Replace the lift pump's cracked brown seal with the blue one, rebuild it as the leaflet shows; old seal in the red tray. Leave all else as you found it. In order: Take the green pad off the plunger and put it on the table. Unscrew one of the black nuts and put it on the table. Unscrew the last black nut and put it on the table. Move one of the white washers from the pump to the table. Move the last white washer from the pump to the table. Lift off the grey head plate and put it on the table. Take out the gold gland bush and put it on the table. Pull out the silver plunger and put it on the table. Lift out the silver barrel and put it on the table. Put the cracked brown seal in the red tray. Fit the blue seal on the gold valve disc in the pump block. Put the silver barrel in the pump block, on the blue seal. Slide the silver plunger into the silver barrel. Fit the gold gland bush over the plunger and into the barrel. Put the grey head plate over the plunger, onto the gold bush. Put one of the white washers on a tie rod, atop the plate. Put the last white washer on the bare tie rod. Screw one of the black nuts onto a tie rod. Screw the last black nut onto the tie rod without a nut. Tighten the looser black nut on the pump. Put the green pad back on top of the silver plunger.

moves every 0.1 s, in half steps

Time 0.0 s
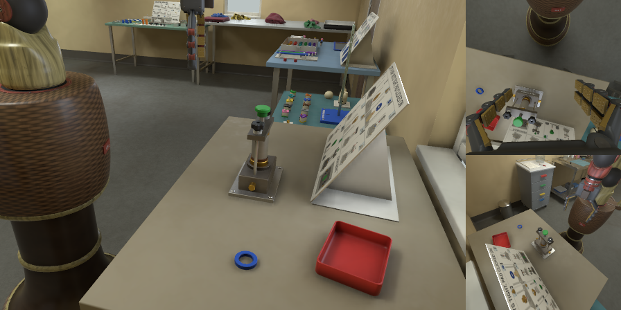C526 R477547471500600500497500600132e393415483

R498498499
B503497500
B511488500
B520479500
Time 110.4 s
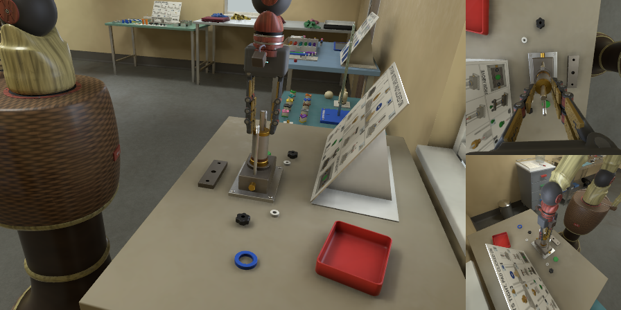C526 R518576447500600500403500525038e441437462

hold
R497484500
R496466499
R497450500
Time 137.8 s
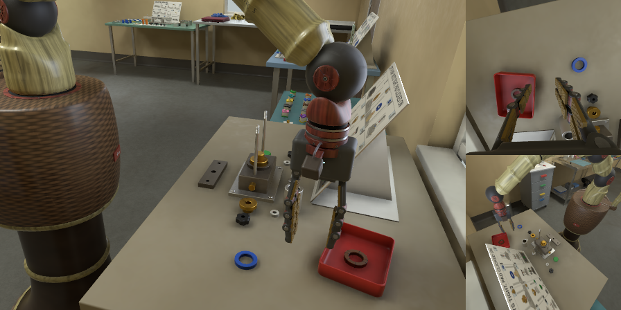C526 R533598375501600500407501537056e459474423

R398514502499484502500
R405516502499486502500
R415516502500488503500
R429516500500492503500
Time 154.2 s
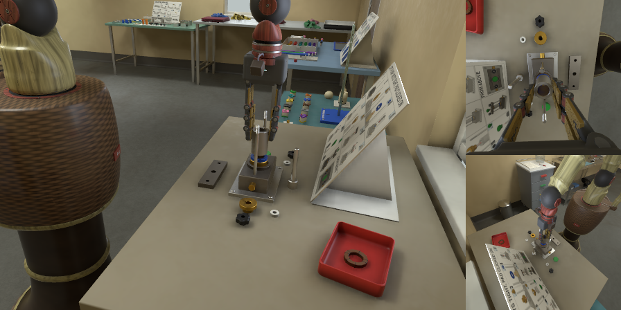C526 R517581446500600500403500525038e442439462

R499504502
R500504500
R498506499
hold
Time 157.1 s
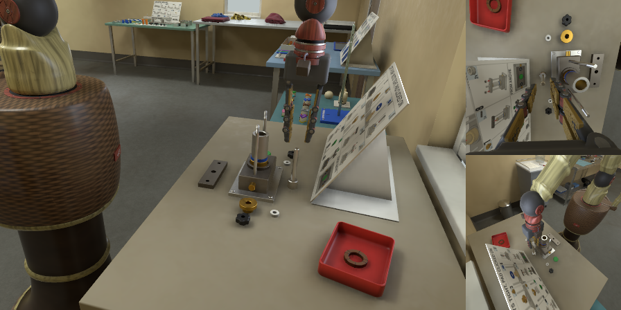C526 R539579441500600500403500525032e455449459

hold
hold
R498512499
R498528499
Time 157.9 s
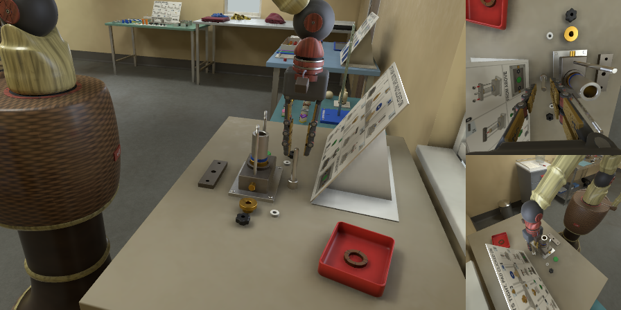C526 R539588441500600500403500525032e458454458

R499508502
R499506502
hold
R497498500
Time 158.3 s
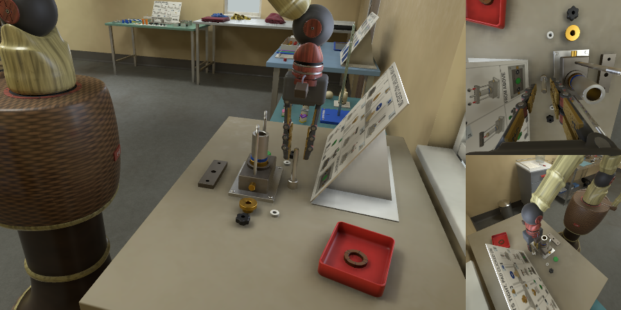C526 R539590441500600500403500525032e459455458

R497498500500500500468
hold
hold
hold
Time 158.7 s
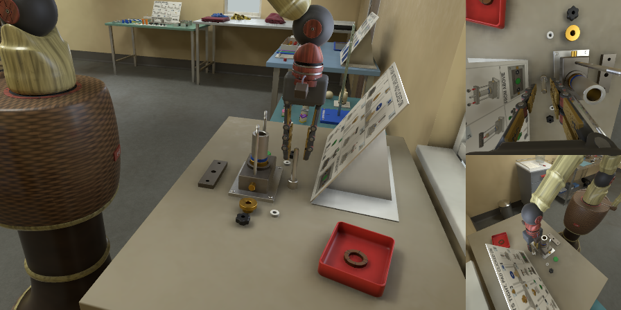C526 R539590441500600500403500525032e459455458

hold
hold
hold
hold
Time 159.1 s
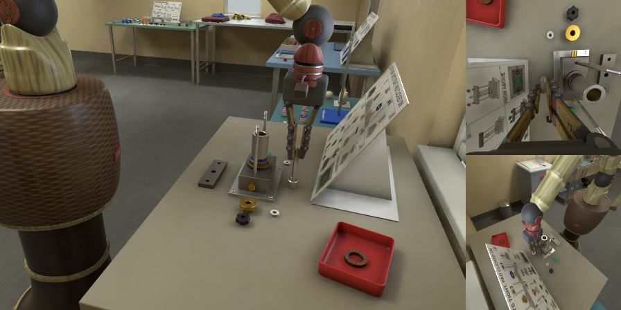C526 R539590441500600500403500525011e459455458

hold
hold
R497494500
R497484500
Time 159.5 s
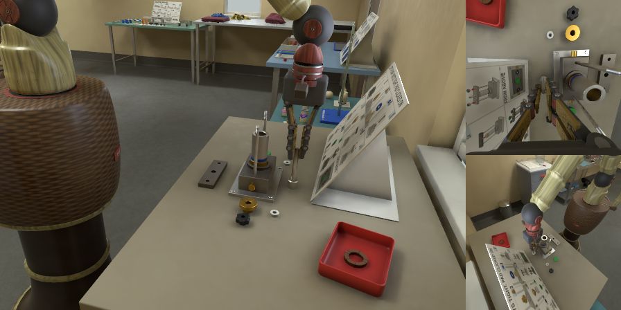C526 R539590441500600500403500525011e459455458

R494468501
R492448501
R486430499
R477410497
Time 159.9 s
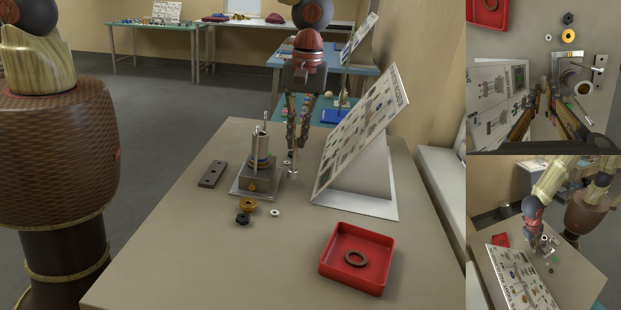C526 R538581441500600500403500525011e454449459

R470396497
R463392502
R458398505
R450410509
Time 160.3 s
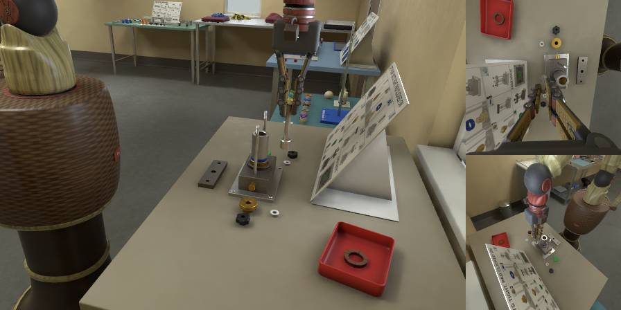C526 R531560441501600500403501525011e442437461

R446426514
R446458521
R450486525
R463508522
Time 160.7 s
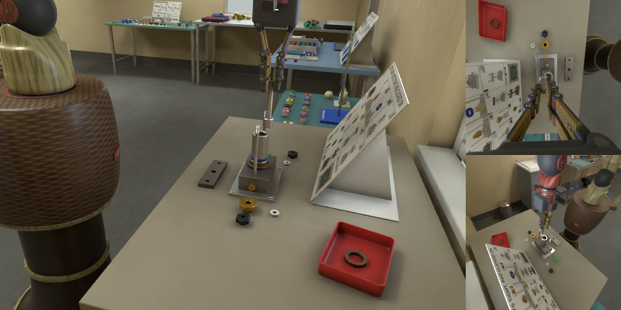C526 R520551444501600500403501525011e431429464

R477512513
R488508506
hold
hold
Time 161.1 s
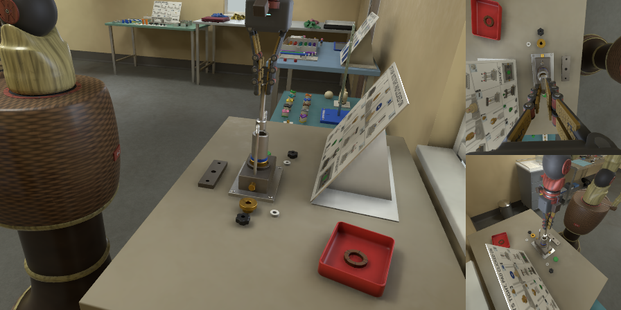C526 R517553446500600500403500525011e430428465

R497496500
R497500498
R497506498
R497508498
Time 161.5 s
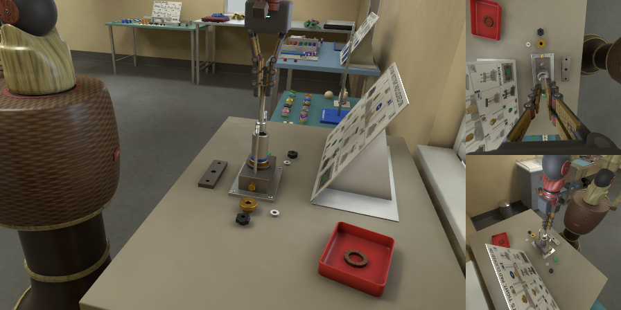C526 R517554446500600500403500525011e430429464

R498508499
R498506499
R499506502
R499506502
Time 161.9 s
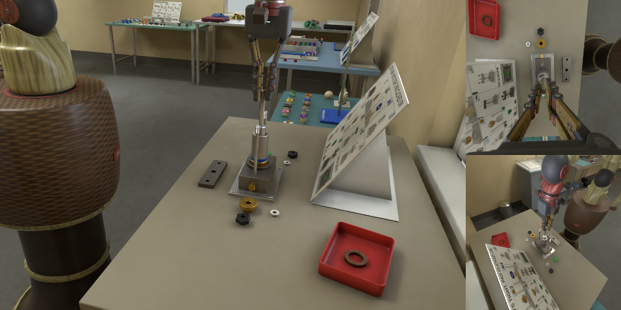C526 R517557446500600500403500525011e431429464

R497506500
R496508502
R496508502
R498508503
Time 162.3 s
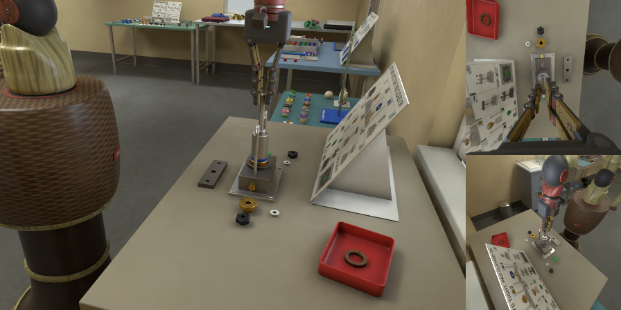C526 R517559446500600500403500525011e432430464

R499506502
R497506500500500500500
R497506500
R497506500
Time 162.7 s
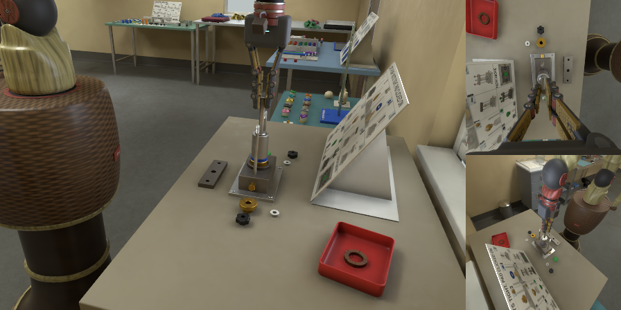C526 R517561446500600500403500525011e433431464

R497506500
R497508500
R497508500
R497506500
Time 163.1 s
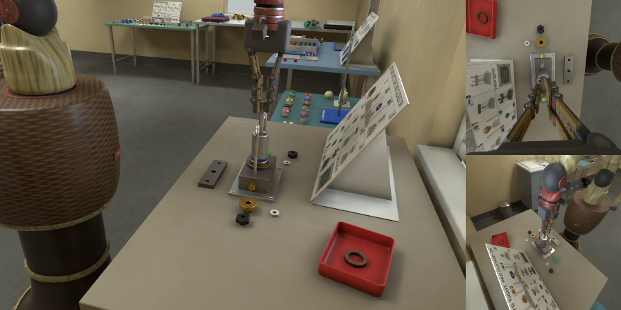C526 R517564446500600500403500525011e434432464

R497504500
R497506500
R497508500
R497506500
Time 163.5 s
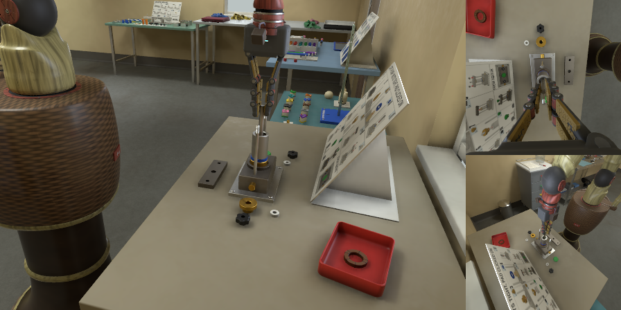C526 R517566446500600500403500525011e435433463

R497506500
R497506500
R497506500
R497506500
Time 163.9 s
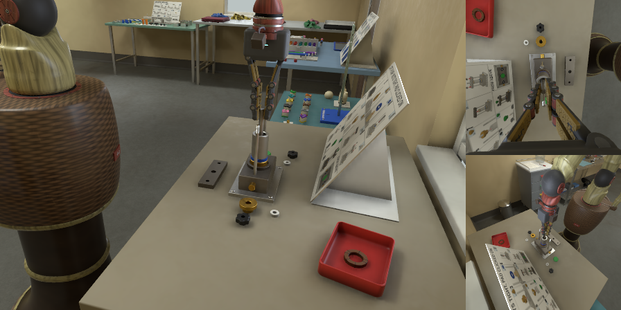C526 R517568446500600500403500525011e436434463

R497506500
R497504500
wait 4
R497498500500500500521
hold
hold
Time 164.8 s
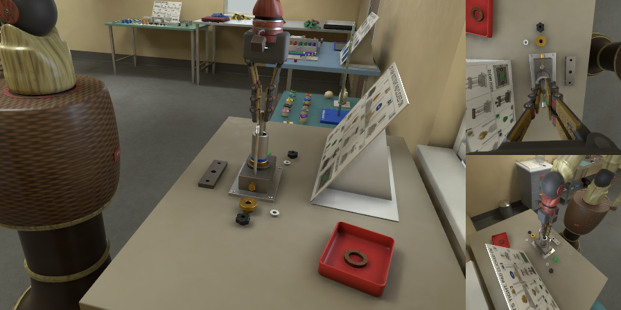C526 R517569446500600500403500525011e437434463

hold
hold
hold
R497496500
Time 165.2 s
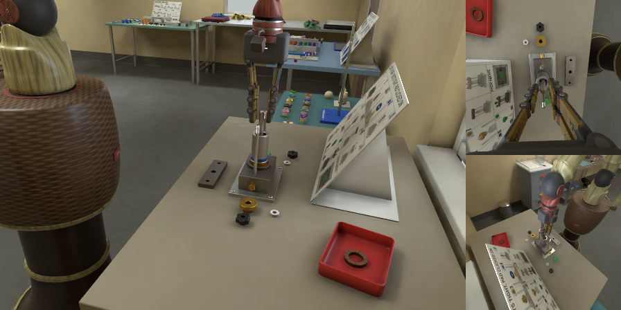C526 R517569446500600500403500525028e437434463

hold
R497488500
R497474500
R497462500
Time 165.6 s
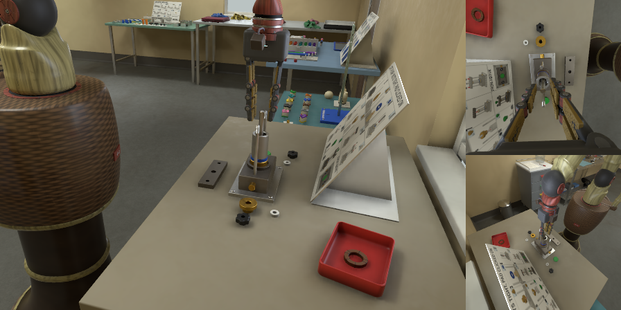C526 R517567446500600500403500525032e436433463

R498462499
R497468488
R494476472
R492496455500500500524
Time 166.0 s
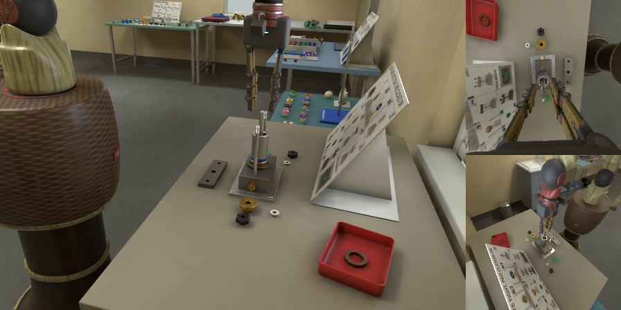C526 R516561443500600500403500525032e433431463

R493522441
R490548434
R485566435
R483578441
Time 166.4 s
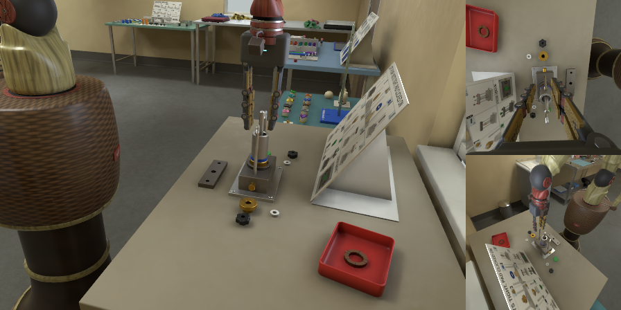C526 R515570430500600500403500525040e437435456

R484586449
R485588458
R487584465
R488574470
